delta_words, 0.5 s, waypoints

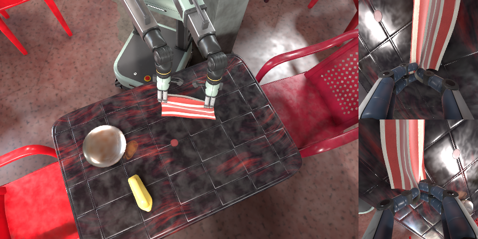R -66 1047 481, -4 96 -28, -13 -28 -95, 0, tips 0 -7 142, 12 8 144, -12 8 145. L 137 1046 454, -4 96 -27, 13 28 95, 0, tips 0 5 142, 12 -8 145, -12 -7 145. Camera 1860, 0 94 34, 100 0 0

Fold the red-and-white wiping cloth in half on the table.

R left 3 up 54 near 21 tipnear 13 ccw 1 tipleft 2t500513493i500489495m500487494 L left 2 up 54 near 20 tipnear 14 ccw 1 tipleft 2 open 1t500487493i500512495m500512495
